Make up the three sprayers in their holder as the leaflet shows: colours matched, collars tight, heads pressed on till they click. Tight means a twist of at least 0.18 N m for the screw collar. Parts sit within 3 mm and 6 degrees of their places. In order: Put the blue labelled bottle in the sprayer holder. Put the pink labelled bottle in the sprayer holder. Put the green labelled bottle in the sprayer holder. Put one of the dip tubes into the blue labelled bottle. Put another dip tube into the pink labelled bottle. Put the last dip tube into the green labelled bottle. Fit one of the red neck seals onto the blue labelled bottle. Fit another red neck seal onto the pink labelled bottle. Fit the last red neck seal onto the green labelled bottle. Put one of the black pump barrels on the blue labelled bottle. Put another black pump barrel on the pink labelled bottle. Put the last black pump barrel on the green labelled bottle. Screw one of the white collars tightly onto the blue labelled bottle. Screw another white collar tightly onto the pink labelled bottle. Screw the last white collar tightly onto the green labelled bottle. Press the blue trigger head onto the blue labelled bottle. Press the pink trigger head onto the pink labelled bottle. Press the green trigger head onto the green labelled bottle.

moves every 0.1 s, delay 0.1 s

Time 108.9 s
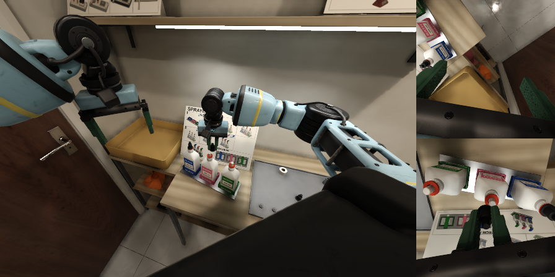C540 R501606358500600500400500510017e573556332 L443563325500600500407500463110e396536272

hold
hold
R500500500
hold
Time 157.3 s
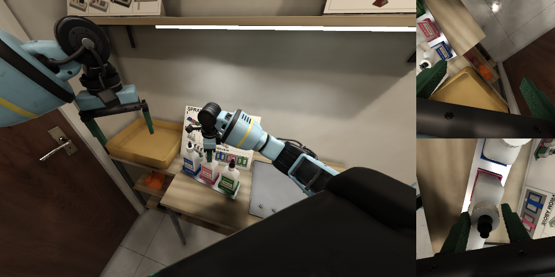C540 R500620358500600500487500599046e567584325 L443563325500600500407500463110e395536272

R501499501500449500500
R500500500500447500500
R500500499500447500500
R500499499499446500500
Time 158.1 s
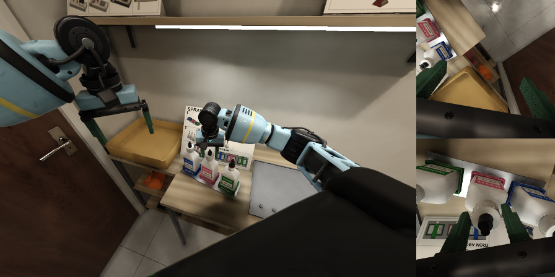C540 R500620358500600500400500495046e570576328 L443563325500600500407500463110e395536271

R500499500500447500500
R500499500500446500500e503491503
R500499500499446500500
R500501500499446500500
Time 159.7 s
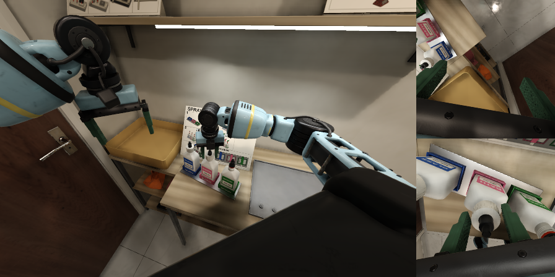C540 R500620358500600500598500518046e572566330 L443563325500600500407500463110e395536271

R500501499500448500500
R499499500500456500500
R500499500500468500460
R500500499500483500460
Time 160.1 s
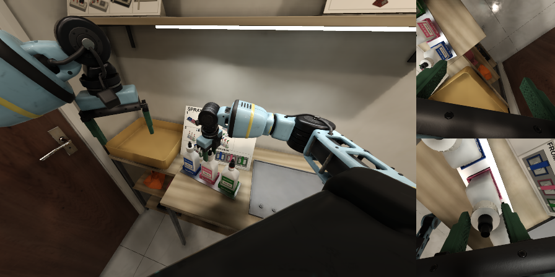C540 R500620358500600500560500580046e572565331 L443563325500600500407500463110e395536271

R500500500500495500460
R500500500500499500490
R500500500500503500490
R500500500500518500490e500498501
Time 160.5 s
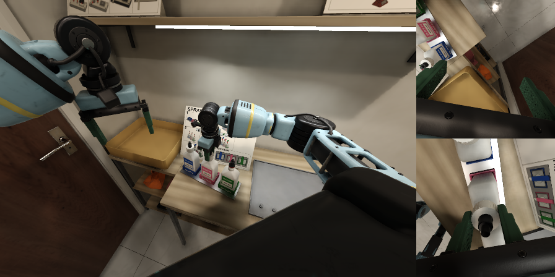C540 R500620358500600500547500588036e572565331 L443563325500600500407500463110e395536272

R500500500500535500500
R500500500500546500500
R500500500500552500500
R501500500500554500500
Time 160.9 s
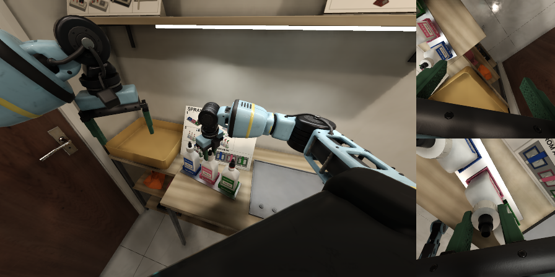C540 R500620358500600500587500550036e572566330 L443563325500600500407500463110e395536271

R501501500500553500500e500502499
R500501500500553500500
R500501500500554500500
R500501500500554500500
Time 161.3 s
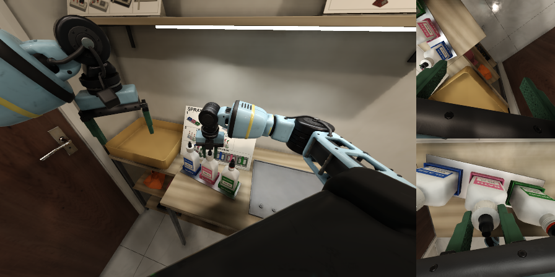C540 R500620358500600500598500481036e572567330 L443563325500600500407500463110e395536272

R500501500500554500500
R500501500500554500500e500503500
R500501500500554500500
R499501501500554500500
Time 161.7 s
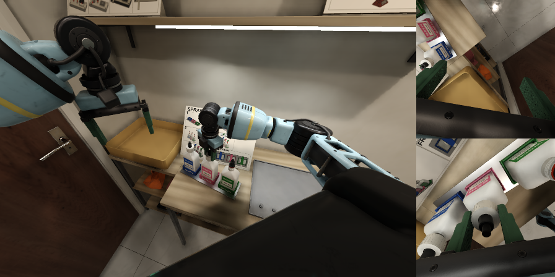C540 R500620358500600500554500416036e572569330 L443563325500600500407500463110e395536271

R499500500500554500500
R500500500500554500500
R500500500500554500500
R500500500500554500500e499503499
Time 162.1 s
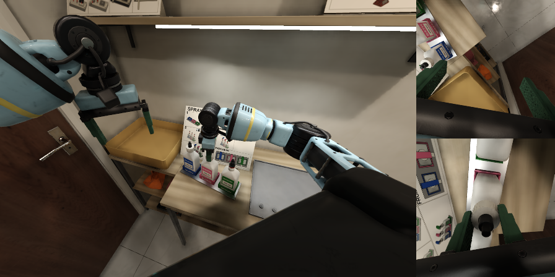C540 R500620358500600500475500403036e571572329 L443563325500600500407500463110e395536271

R500500500500554500500
R500500500500554500500
R500501501500554500500
R500501501500554500500
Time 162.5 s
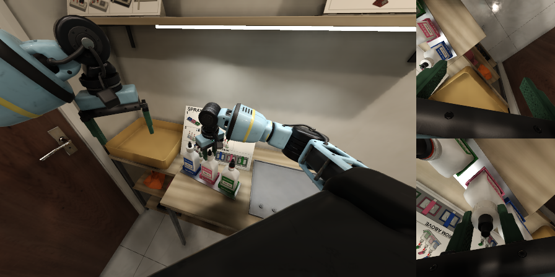C540 R500620358500600500412500453036e571574329 L443563325500600500407500463110e395536272

R500500500500553500500e498505499
R500501500500554500500
R500501500500553500500
R500501500500553500500
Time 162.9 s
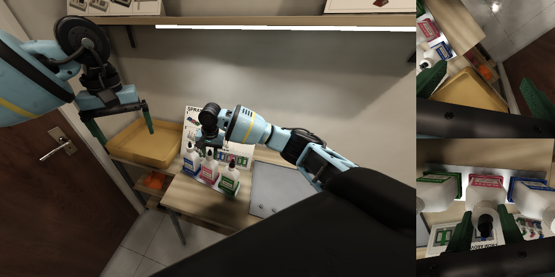C540 R500620358500600500409500542036e570578327 L443563325500600500407500463110e395536271

R501501500500553500500
R501501500500554500500e498506498
R500501500500552500500
R500501500500543500500
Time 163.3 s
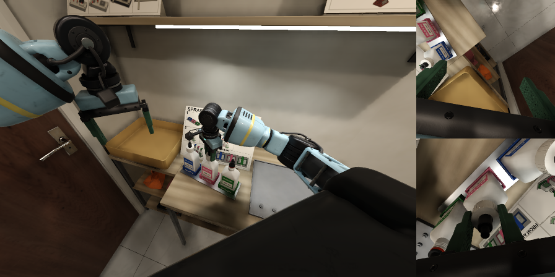C540 R500620358500600500468500595036e569582326 L443563325500600500407500463110e395536271

R500501500500532500500
R500501500500517500500
hold
hold
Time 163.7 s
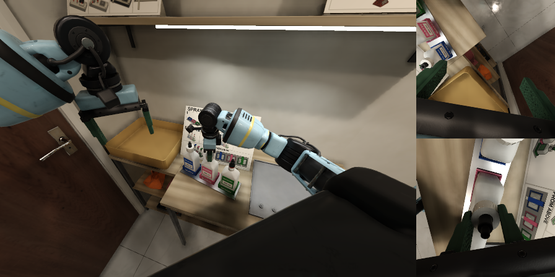C540 R500620358500600500506500600036e568583326 L443563325500600500407500463110e396536272

R500501500500500500514
R500501500500500500510
hold
hold
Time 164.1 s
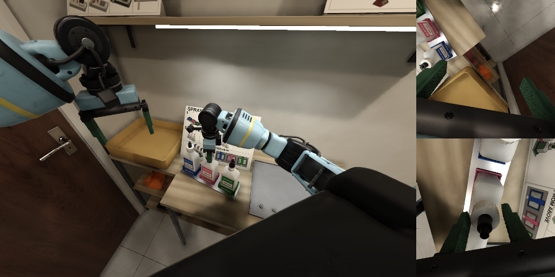C540 R500621358500600500507500600046e568584325 L443563325500600500407500463110e395536271

R500500500500497500500
R500500500500484500500
R500499500500469500500
R500499500500459500500
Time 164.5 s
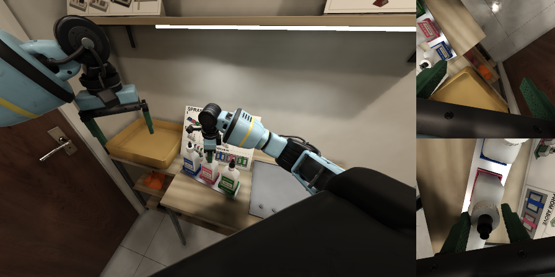C540 R500621358500600500490500599046e568583326 L443563325500600500407500463110e395536271

R500499500500455500500e504490504
R500500500500453500500
R500500500500453500500
R500500500500453500500
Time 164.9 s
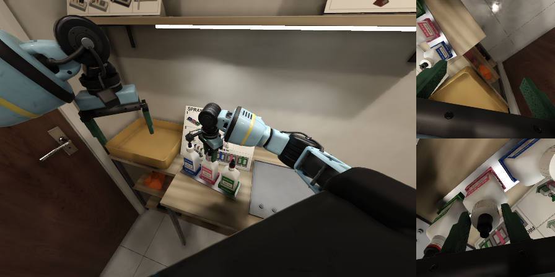C540 R500620358500600500436500577046e569580327 L443563325500600500407500463110e395536271

R500500501500454500500
R500500500500463500500
R500501500500473500460e502493502
R500501500500485500460
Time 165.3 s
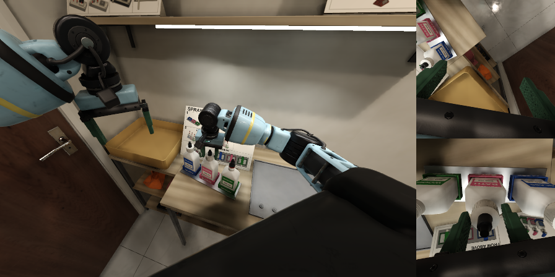C540 R500620358500600500401500517046e570576328 L443563325500600500407500463110e396536271

R500499500500495500460
hold
R499500500500503500500
R500500500500516500500
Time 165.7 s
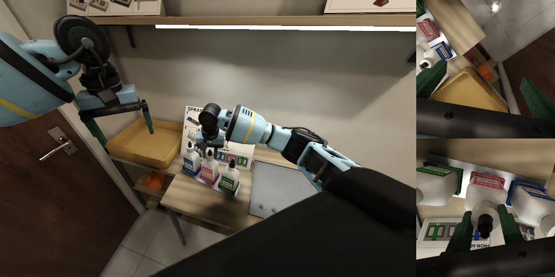C540 R500620358500600500400500508036e571576328 L443563325500600500407500463110e395536271

R500500500500531500500
R500499500500542500500
R500499500500545500500
R500500500500541500500
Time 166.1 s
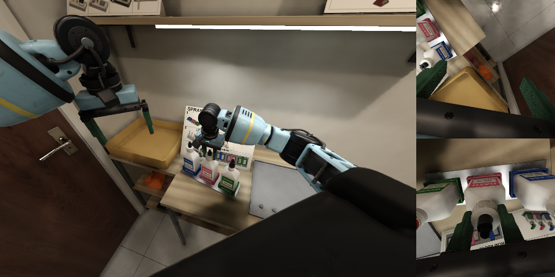C540 R500620358500600500412500548036e570578327 L443563325500600500407500463110e395536271

R500500500500535500500
R500500500500528500500e500502499
R500500500500523500500
R500500500500518500500
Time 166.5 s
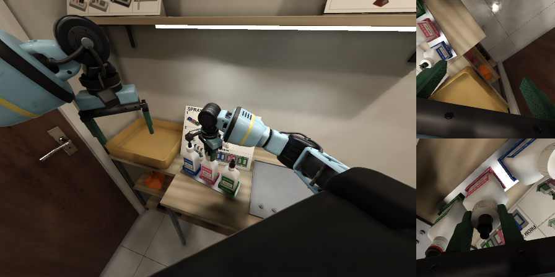C540 R500620358501600500453500588036e569580327 L443563325500600500407500463110e395536271

R500500500500514500500
R500500500500509501500
hold
hold
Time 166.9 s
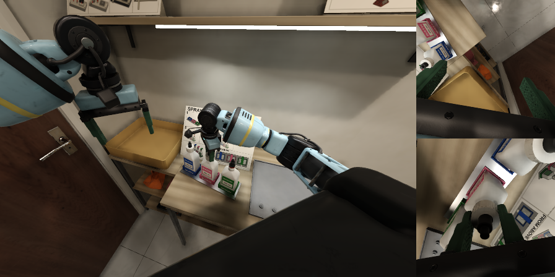C540 R500620358500600500467500595036e569581326 L443563325500600500407500463110e396536271

R500500500500501500514
hold
hold
hold
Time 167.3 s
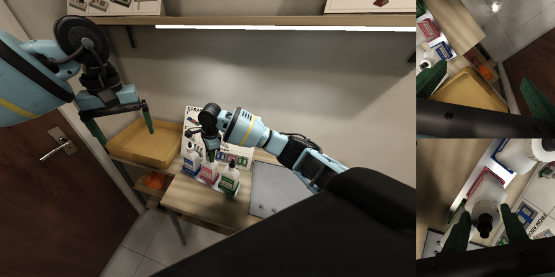C540 R500620358500600500468500595050e568581326 L443563325500600500407500463110e396536271

R500499500
R500490500
R501478499500499500503e503484505
R509466497500494500500e514469508
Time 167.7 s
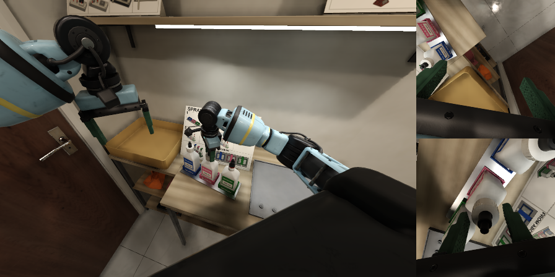C540 R500617358500600500468500595050e568581326 L443563325500600500407500463110e395536271

R520460494500488500500e526459508
R535469489500483500500e540462501
R546483485499478500500e549477491
R556497484499473500500e555490481
